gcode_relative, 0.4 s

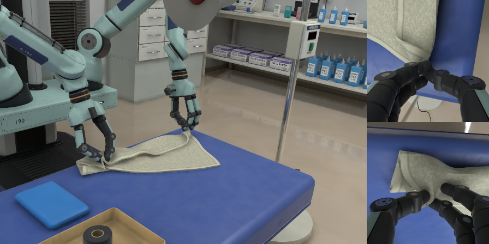R 543 -105 42, 36 11 -93, -1 99 12, 6, tips 0 -7 174, 15 32 178, -15 11 179. L 545 290 43, 28 -3 -96, -96 -7 -28, 0, tips 0 6 173, 15 -2 174, -15 -11 178. Camera 1395 -731 569, -60 71 -36, 74 66 7

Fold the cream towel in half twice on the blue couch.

T1 G91 G1 X-5.7 Y5.4 Z41.8 A1.1 B-3.2 C0.1 S0.0
T2 G91 G1 X4.1 Y2.0 Z13.1 A0.4 B0.5 C-1.2 S23.8
T2 M100 (thumb) 0.0 39.6 13.5
T2 M100 (index) 0.0 -32.1 8.5
T2 M100 (middle) 0.0 -37.4 9.7
